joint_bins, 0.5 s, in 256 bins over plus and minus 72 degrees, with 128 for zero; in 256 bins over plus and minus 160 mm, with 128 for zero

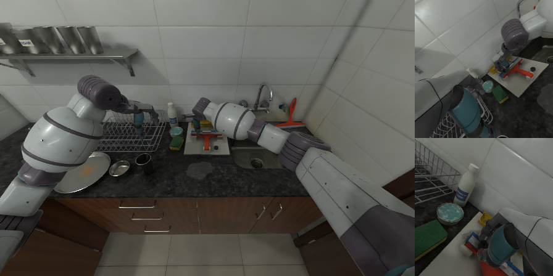R joints 86 16 -75 72 40 -65 50, 887 62 76, 0 1 -100, 99 16 0, 18, tips 20 39 152, 33 78 154, 9 78 153. L joints 56 45 -20 117 50 -92 21, 688 272 244, 0 0 -100, -97 26 0, 86, tips 21 -5 153, 30 -111 155, 6 -112 154. Torso joints 508. Base. Head 0 42. Camera 180 0 645, 74 0 -67, 0 -100 0

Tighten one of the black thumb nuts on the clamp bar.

128 119 129 122 114 103 166 36 126 118 130 128 133 129 128 132 129 128 128 128 128 128 128 128 185 128 128 128 128 128 128 128 128 128 128 128 128 128 128 128
